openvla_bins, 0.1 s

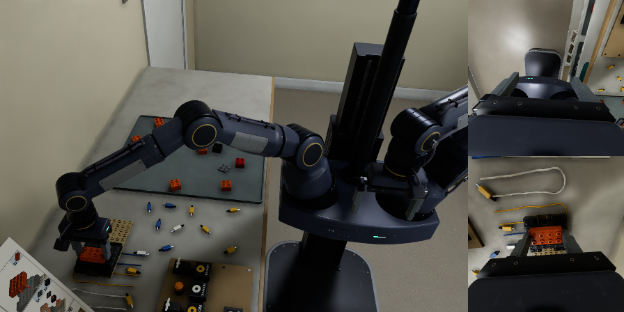R -363 250 1005, -4 76 64, -99 -10 7, 63. L 335 123 878, -4 77 64, -99 -11 7, 110. Base. Camera 906, 4 -77 -64

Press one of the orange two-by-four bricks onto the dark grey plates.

128 129 129 128 128 128 122 128 128 128 128 128 128 255 128 128 128
